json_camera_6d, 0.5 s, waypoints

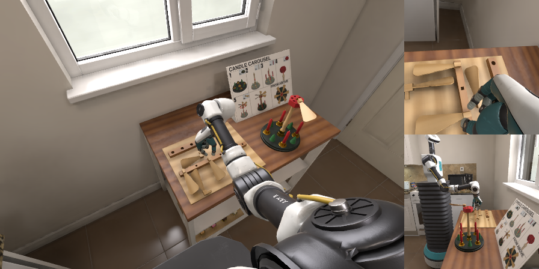R 30 80 832, 29 78 55, -93 9 36, 7, tips 15 31 125, 16 63 125, 6 43 74, -10 40 66, -22 39 60. Base. Head -28 49. Camera 1560, 0 -66 -75
{"arm": {"position": [0.030, 0.080, 0.832], "rotation": [-0.231, 0.615, -0.754, -0.928, 0.093, 0.360], "gripper": 0.007, "thumb": [0.015, 0.031, 0.125], "index": [0.016, 0.063, 0.125], "middle": [0.006, 0.043, 0.074], "ring": [-0.010, 0.040, 0.066], "little": [-0.022, 0.039, 0.060]}, "base": [0.000, 0.000, 0.000], "head": [-0.486, 0.850]}

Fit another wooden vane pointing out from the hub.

{"arm": {"position": [-0.053, 0.121, 0.816], "rotation": [0.349, 0.669, -0.656, -0.934, 0.310, -0.180], "gripper": 0.007, "thumb": [0.015, 0.031, 0.125], "index": [0.015, 0.062, 0.126], "middle": [0.006, 0.043, 0.073], "ring": [-0.010, 0.040, 0.065], "little": [-0.021, 0.039, 0.060]}, "base": [0.000, 0.000, 0.000], "head": [-0.486, 0.850]}
